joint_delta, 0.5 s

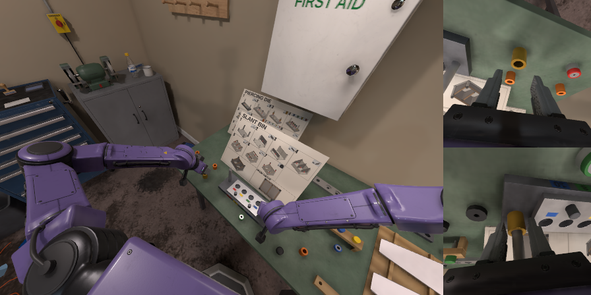R joints 112 14 45 123 -106 -68 143, 425 -58 50, 47 -2 -88, 4 100 0, 36. L joints 102 74 55 123 -107 -56 63, 493 283 72, 46 -10 -88, 21 98 0, 48. Torso joints 782. Base. Head 23 46. Camera 125 31 679, 64 27 -72, 39 -92 0

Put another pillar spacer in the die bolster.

R598548552548622483429500 L506516496488545542348500
